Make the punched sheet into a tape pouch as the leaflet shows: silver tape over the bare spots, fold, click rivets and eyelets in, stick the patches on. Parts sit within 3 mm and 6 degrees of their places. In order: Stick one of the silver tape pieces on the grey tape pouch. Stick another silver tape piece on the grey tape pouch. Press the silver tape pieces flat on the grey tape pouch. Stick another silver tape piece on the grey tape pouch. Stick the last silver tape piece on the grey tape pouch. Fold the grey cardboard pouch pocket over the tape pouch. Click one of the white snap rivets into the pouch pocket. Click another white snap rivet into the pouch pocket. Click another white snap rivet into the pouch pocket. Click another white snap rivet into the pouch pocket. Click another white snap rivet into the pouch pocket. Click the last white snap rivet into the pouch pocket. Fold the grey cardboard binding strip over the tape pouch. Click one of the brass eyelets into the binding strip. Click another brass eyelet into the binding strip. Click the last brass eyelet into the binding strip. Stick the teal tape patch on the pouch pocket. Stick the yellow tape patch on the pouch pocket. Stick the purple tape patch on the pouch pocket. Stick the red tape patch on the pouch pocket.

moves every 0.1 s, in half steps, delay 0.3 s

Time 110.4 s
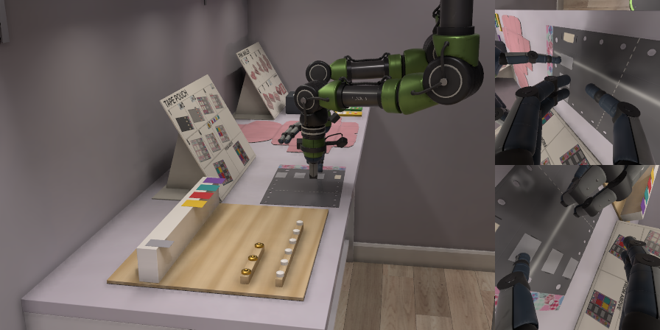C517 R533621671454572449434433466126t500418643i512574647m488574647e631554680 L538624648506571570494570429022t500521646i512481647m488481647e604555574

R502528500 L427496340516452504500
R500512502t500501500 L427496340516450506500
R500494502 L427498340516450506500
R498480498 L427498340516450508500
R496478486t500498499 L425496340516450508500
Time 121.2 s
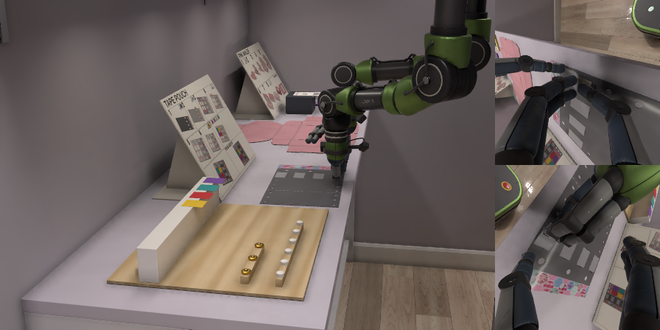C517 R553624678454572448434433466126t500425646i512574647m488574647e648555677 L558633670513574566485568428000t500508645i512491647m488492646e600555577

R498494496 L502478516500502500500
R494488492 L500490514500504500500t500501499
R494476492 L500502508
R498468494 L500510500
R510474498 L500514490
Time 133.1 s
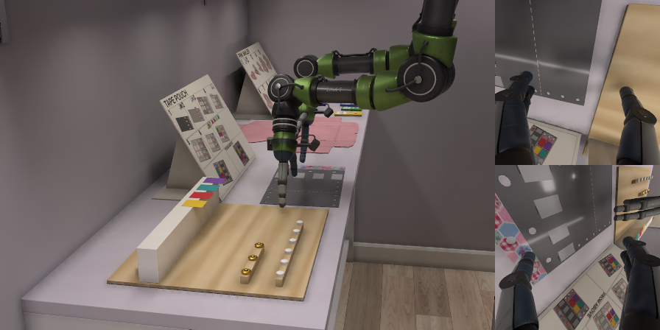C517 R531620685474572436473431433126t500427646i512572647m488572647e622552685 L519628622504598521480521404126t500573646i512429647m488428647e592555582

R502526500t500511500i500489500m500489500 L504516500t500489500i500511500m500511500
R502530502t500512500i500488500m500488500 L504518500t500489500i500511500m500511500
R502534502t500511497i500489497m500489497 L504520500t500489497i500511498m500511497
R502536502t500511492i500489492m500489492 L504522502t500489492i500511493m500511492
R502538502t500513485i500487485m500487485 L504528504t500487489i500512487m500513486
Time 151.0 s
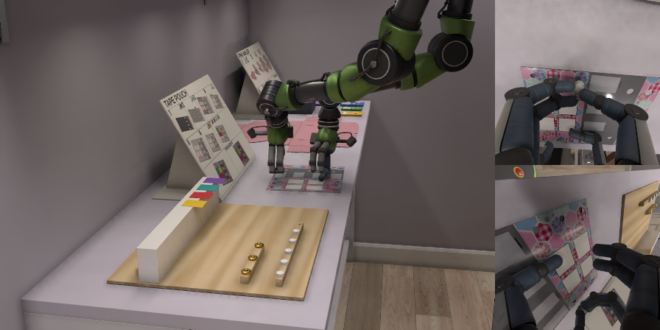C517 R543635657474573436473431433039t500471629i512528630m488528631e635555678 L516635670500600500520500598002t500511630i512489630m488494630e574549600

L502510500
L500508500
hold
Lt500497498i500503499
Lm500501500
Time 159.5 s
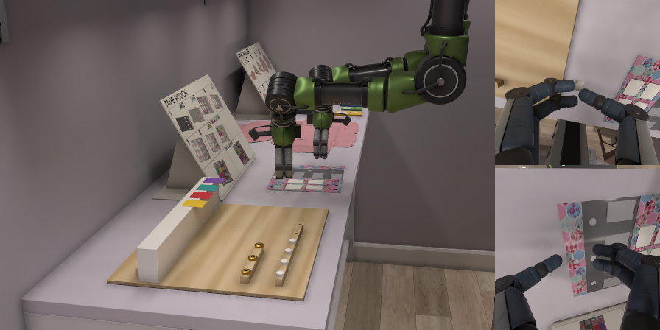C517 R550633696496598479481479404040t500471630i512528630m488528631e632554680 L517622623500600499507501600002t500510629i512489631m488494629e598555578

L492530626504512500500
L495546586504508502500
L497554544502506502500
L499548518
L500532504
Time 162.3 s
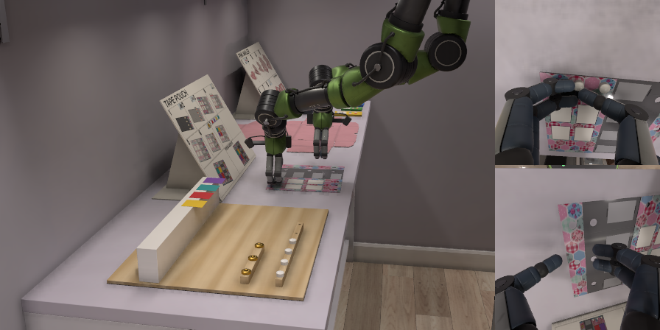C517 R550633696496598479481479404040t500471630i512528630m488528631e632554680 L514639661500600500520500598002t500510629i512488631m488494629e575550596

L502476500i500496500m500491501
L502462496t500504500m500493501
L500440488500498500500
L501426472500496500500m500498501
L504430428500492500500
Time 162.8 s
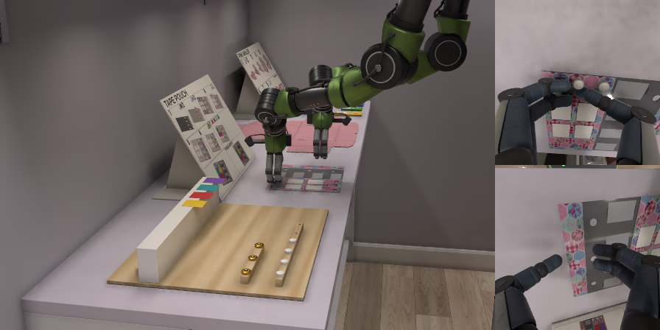C517 R550633696496598479481479404040t500471630i512528630m488528631e632554680 L514637661500600500520500598017t500518629i512482631m488485630e576550596

L508448382500490500500
L509468346500488500500
L507480332500488500500
L507486328498488500500
L509490328498488500500
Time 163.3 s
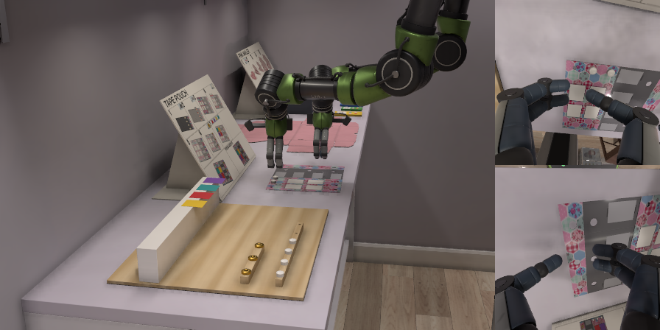C517 R550633696496598479481479404040t500471630i512528630m488528631e632554680 L515624651500600500516500599020t500519629i512482631m488482631e584553587

L509490330498486500500
L509490330498486500500
L509488330498486500500
L507488328498488500500
L509490328498488498500
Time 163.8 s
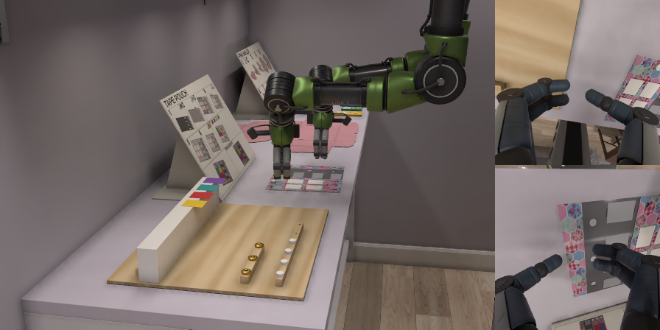C517 R550633696496598479481479404040t500471630i512528630m488528631e632554680 L516621614500600501507499600020t500519629i512482631m488482631e599555578

L507490328496488498500
L507492330496488500500
L507498336496488500500
L508520360498488500500
L507542394498490500500
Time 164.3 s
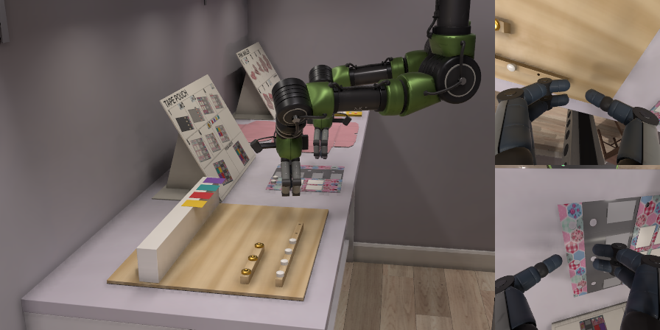C517 R550633696496598479481479404040t500471630i512528630m488528631e632554680 L518618577500600501497498600020t500519629i512482631m488482631e602555578

L506556436
L503558470498496500500
L502548492
L502538500
L502528500
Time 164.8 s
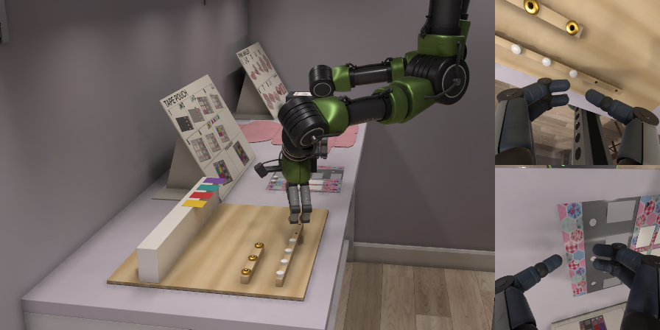C517 R550633696496598479481479404040t500471630i512528630m488528631e632554680 L519624550500600501489499599020t500519629i512482631m488482631e595555575

L502522500
L502518500
L502512500
hold
hold
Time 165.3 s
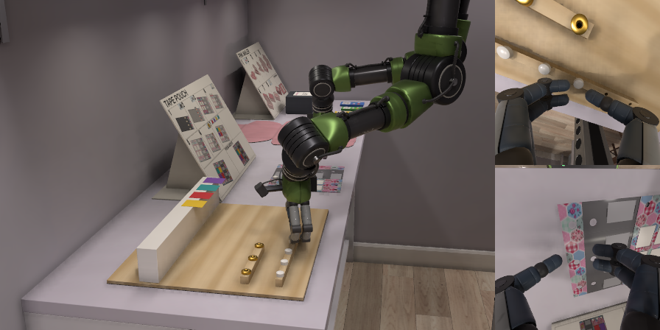C517 R550633696496598479481479404040t500471630i512528630m488528631e632554680 L519632549500600500488500599020t500519629i512482631m488482631e593555574

hold
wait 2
L500500500t500496501i500505500m500505500
hold
Lt500495500i500505500m500505500
Lt500495500i500505500m500505500
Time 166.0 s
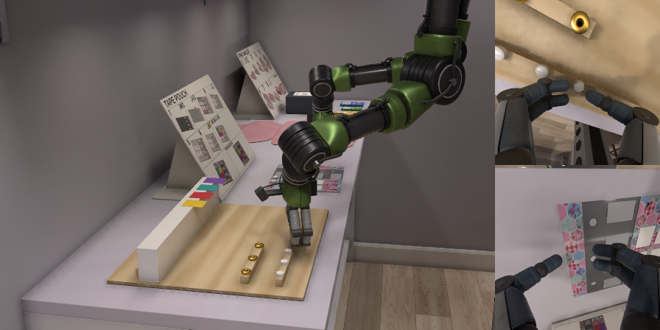C517 R550633696496598479481479404040t500471630i512528630m488528631e632554680 L519634549500600500488500599020t500519629i512482631m488482631e593555574

Lt500495500i500505500m500505500
Lt500495500i500506500m500505500
Lt500501500i500500499m500505500
Lt500501499m500505500
Lt500497498i500503498m500500499
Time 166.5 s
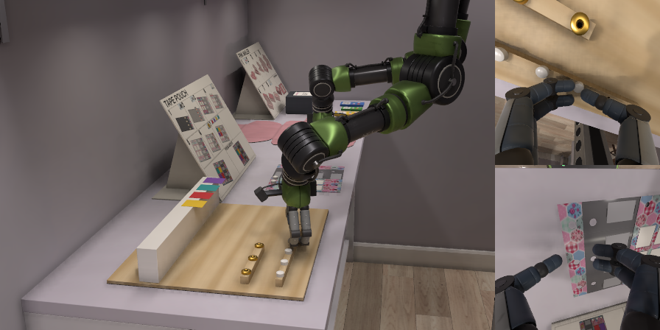C517 R550633696496598479481479404040t500471630i512528630m488528631e632554680 L519634549500600500488500599006t500512630i512488632m488490631e592555573

Lt500494497i500505498m500501498
hold
hold
Lt500497499
Li500506497
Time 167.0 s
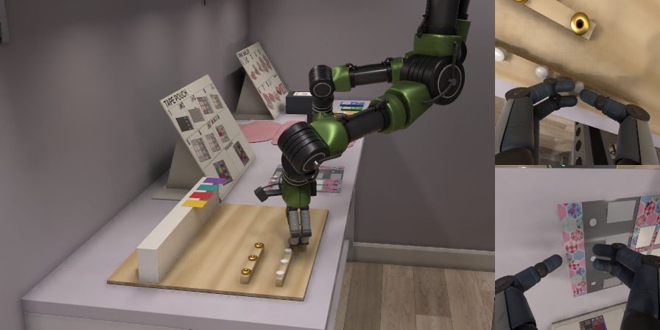C517 R550633696496598479481479404040t500471630i512528630m488528631e632554680 L519634549500600500488500599003t500511629i512488631m488493630e592555573

L502496500
L502492500
L502482500
L502470504
L501448518500502500500
L499434542500504500500
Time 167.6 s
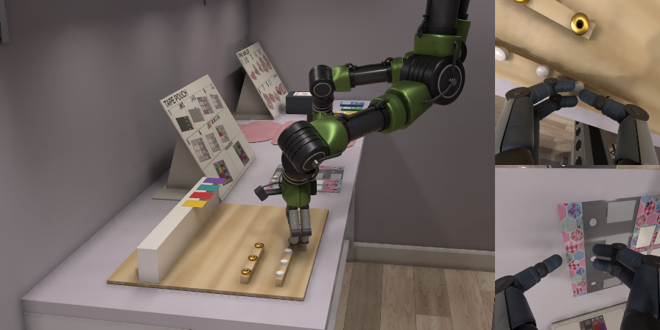C517 R550633696496598479481479404040t500471630i512528630m488528631e632554680 L519633549500600500488500599002t500511629i512488631m488494629e592555574

L495442590500508500500
L494464636500512500500
L493486670500514498500
L490494680500516500500
L490500684502516500500
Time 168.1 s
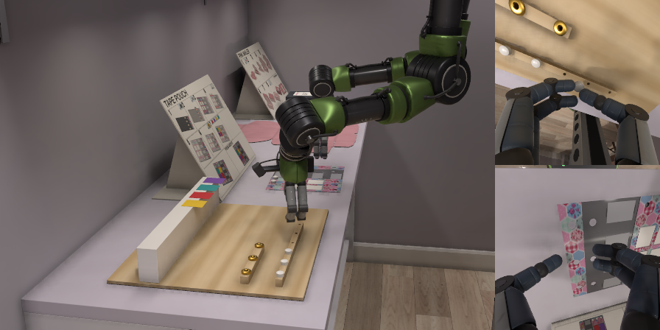C517 R550633696496598479481479404040t500471630i512528630m488528631e632554680 L518623558500600500491500600002t500511629i512488631m488494629e596555576

L490500682502516502500
L492500682504514500500
L490500682504514502500
L490500684504514500500
L490502684502516500500
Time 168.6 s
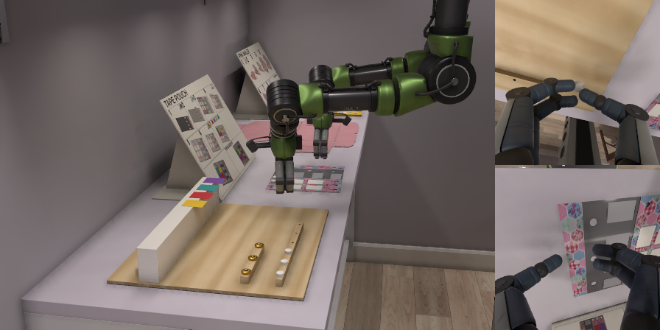C517 R550633696496598479481479404040t500471630i512528630m488528631e632554680 L515622597500600499503501600002t500511629i512489631m488494629e601555578

L490504680502516500500
L491510668502514502500
L494528634504512502500
L497546594504508500500
L498556550504506500500
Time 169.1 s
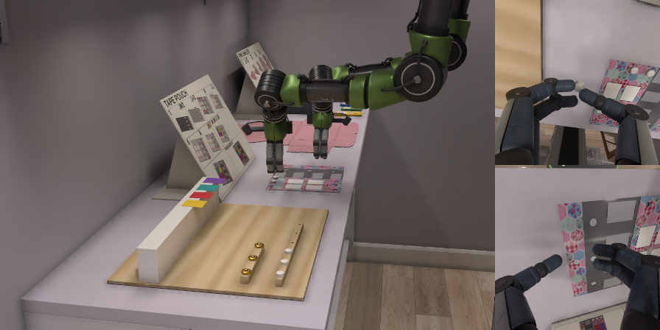C517 R550633696496598479481479404040t500471630i512528630m488528631e632554680 L513623636501600499515501599002t500511629i512489631m488494629e589554582

L499550520
L500532504
hold
hold
hold
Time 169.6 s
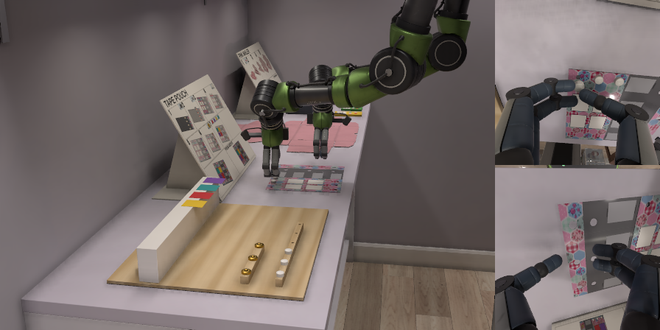C517 R550633696496598479481479404040t500471630i512528630m488528631e632554680 L512632652500600500520500598002t500511629i512489631m488494629e579552591

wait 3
L502512498
L502524496
L502528498
L500524498
L500516500
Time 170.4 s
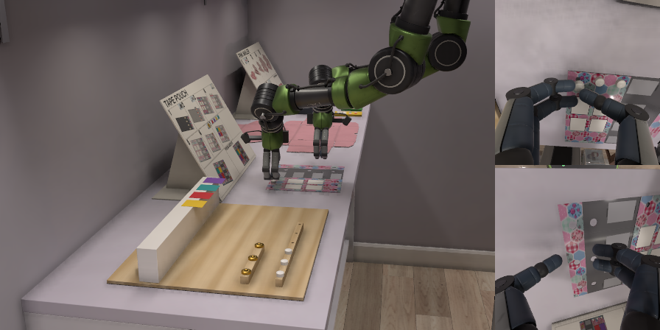C517 R550633696496598479481479404040t500471630i512528630m488528631e632554680 L512634652500600501520499598002t500511629i512489631m488494629e578552591

L502512500
L502508500
L502506500
hold
L502504498
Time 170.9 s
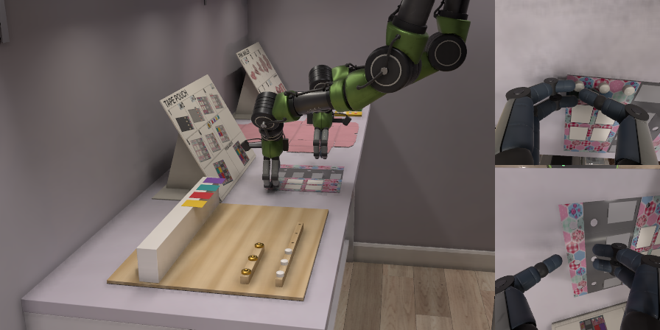C517 R550633696496598479481479404040t500471630i512528630m488528631e632554680 L512639652500600500520500598002t500511629i512489631m488494629e577551592

L502504498498500500500
hold
Li500507496
hold
hold
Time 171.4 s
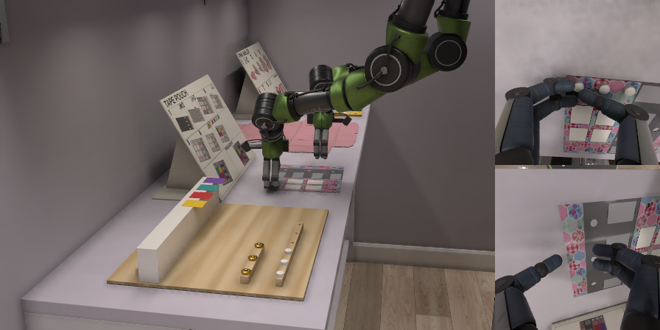C517 R550633696496598479481479404040t500471630i512528630m488528631e632554680 L512639652500600501520499598002t500510629i512488631m488494629e576551592

L502502498t500499500i500503498
L502500498t500499500i500501500
Lt500502500i500498500m500498500
L502498498t500503500i500497500m500497500
L502496498t500505500i500495500m500495500
L502488498t500509501i500493500m500490501
L502476498t500507501i500496500m500491501
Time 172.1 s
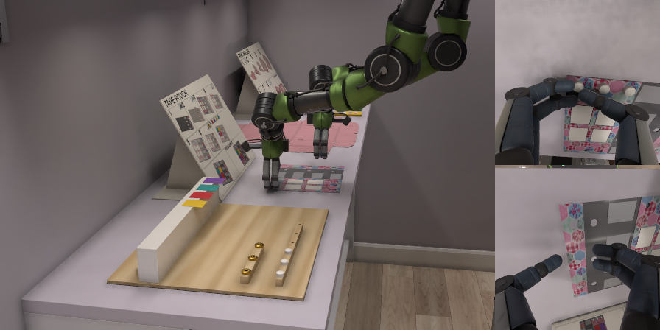C517 R550633696496598479481479404040t500471630i512528630m488528631e632554680 L512639652500600500520500598002t500510628i512488632m488494629e576551592

L502462498i500498499
L502440488
L501424472500498500500
L504430424500494500500m500499501
L506448378500490500500
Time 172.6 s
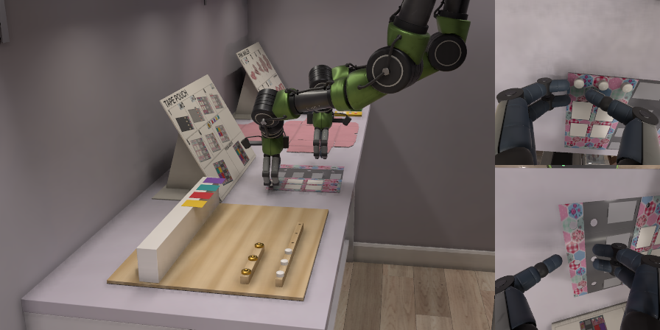C517 R550633696496598479481479404040t500471630i512528630m488528631e632554680 L512636652500600500520500598020t500519629i512481631m488483630e578552591

L509470340500488500500
L507480328500486500500
L507488326498486498500
L507490326498486498500
L507490326498488500500
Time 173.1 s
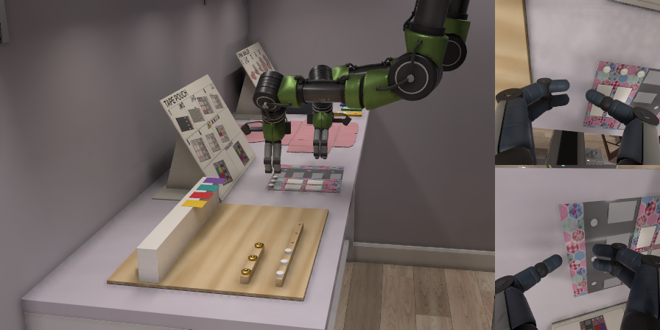C517 R550633696496598479481479404040t500471630i512528630m488528631e632554680 L512623634500600501515500599021t500520629i512481631m488482631e588554582

L507488326498488500500
L507488326498488500500
L507490326498488500500
L507490324496486500500
L507490324496486500500
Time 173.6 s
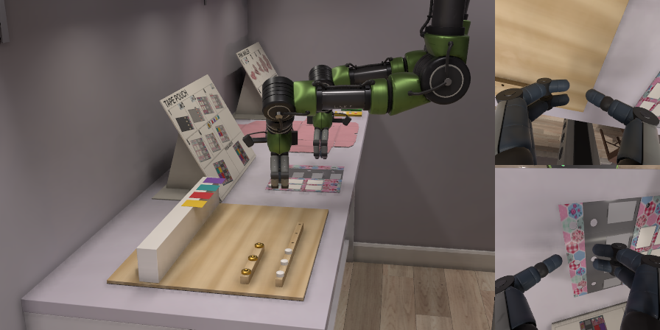C517 R550633696496598479481479404040t500471630i512528630m488528631e632554680 L513620597500600501505499600021t500520629i512481631m488482631e599555578

L507490326496486498500
L507496330498488498500
L506516356498490498500
L505540388498492500500
L504556434498494500500
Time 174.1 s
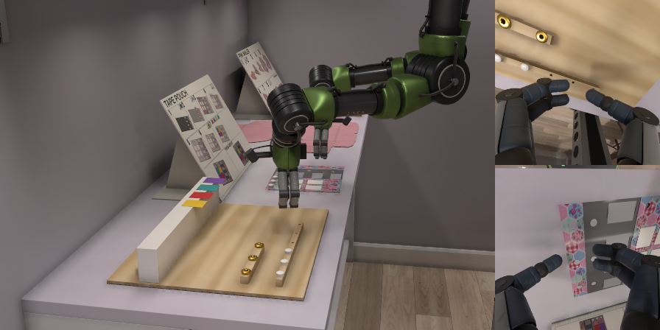C517 R550633696496598479481479404040t500471630i512528630m488528631e632554680 L515618559500600501495499600021t500520629i512481631m488482631e595555576

L503560468
L502550492498498500500
L504538500
L502528500
L502522500
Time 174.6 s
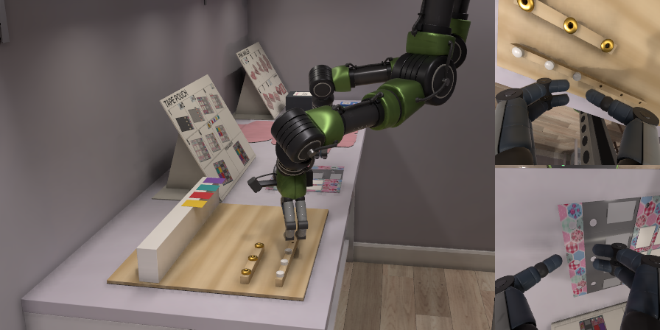C517 R550633696496598479481479404040t500471630i512528630m488528631e632554680 L515626536500600501489499599021t500520629i512481631m488482631e586554568

L502516500
L502512500
hold
hold
L502498502
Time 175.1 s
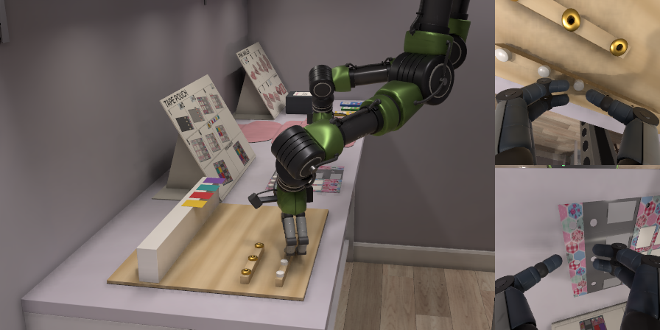C517 R550633696496598479481479404040t500471630i512528630m488528631e632554680 L516633536500600500489500599021t500520629i512481631m488482631e585553567

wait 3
Lt500496500i500504500m500505500
Lt500495500i500505500
L502496502t500495500i500505500m500506500
Lt500495500i500505500m500506500
Lt500495500i500505500m500506500
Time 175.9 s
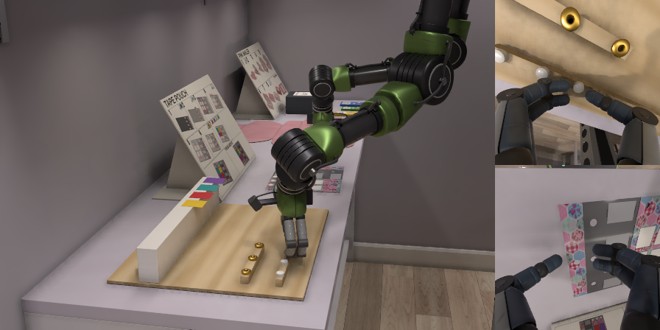C517 R550633696496598479481479404040t500471630i512528630m488528631e632554680 L516634536500600500489500599017t500518629i512483631m488484631e585553567

Lt500495500i500505500m500506499
Lt500499500i500501500m500506499
Lt500499499i500502499m500501499
Lt500497498i500503498m500500499
hold
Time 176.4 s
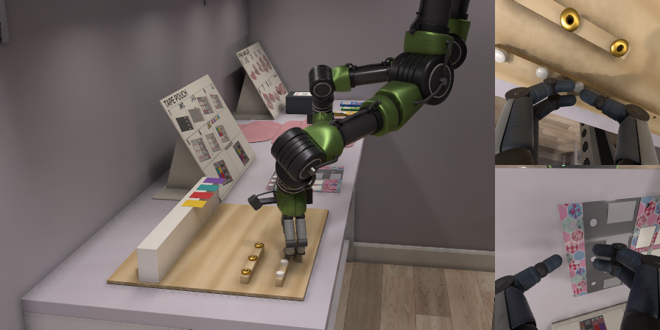C517 R550633696496598479481479404040t500471630i512528630m488528631e632554680 L516634536500600500489500599004t500511630i512488631m488493631e585553567

Li500504498m500501500
Lt500497498m500501499
L502500500t500496498
hold
L502498500
L502494500
L502482500
L504468502
L507448516
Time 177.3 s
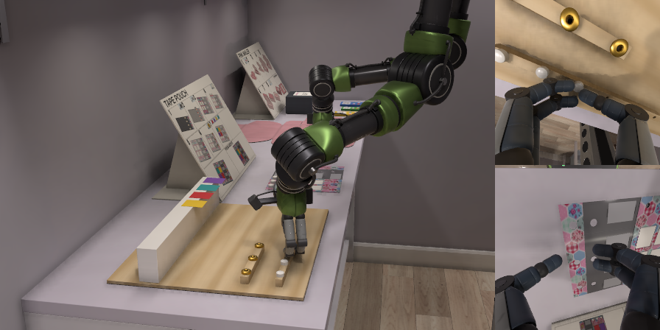C517 R550633696496598479481479404040t500471630i512528630m488528631e632554680 L516634536500600500489500599002t500510629i512488631m488495629e585553567

L515434536500504500500
L529442583500506500500
L544464627500510500500
L557484658500512500500
L561494668500512500500
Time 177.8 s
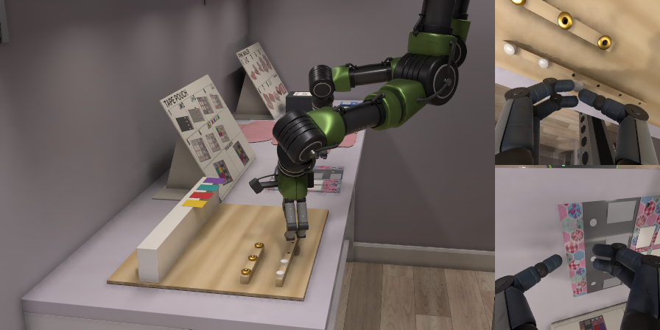C517 R550633696496598479481479404040t500471630i512528630m488528631e632554680 L517625540500600500490500599001t500510629i512488631m488495629e588554570

L561498668500512500500
L561502668502512500500
L561502668502512500500
L561502668504512500500t500498499i500506497
L559500668502512502500
